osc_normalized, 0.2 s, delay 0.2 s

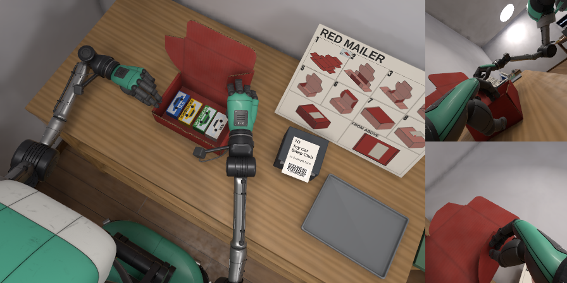R 650 -61 163, 73 39 -56, 49 27 83, 3, tips 15 38 124, 24 55 125, 6 56 125, -10 40 66, -22 39 60. L 543 151 65, 2 -73 -68, 0 68 -73, 43, tips 15 -18 124, 23 -76 126, 6 -75 125, -10 -40 66, -22 -39 59. Base. Camera 234 -216 960, 30 16 -94, 49 -87 2

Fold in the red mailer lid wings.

[0.000, 0.000, 0.000, 0.000, 0.000, 0.000, 0.91, 0.000, 0.000, 0.000, 0.000, 0.000, 0.000, 0.000, 0.000, 0.000, 0.000, 0.000, 0.000, 0.000, 0.000, 0.000, 0.000, 0.000, 0.000, 0.000, 0.000, 0.000, 0.41, 0.000, 0.000, 0.000, 0.000, 0.000, 0.000, 0.002, -0.008, 0.005, 0.000, 0.000, 0.000, 0.000, 0.000, 0.000, 0.000, 0.000, 0.000]
